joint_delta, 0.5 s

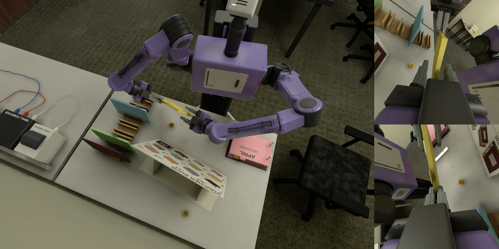R joints 159 -11 -50 132 81 -120 -90, 268 -297 217, -14 76 -64, 81 -29 -52, 9. L joints 116 17 64 104 25 -51 -52, 319 -154 215, -52 -76 -38, -80 30 52, 42. Torso joints 631. Base. Camera 775 -68 1048, -43 -8 -90, -19 98 1

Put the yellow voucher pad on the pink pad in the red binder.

R501503500499501498501491 L501500501500500500501458 B500500500
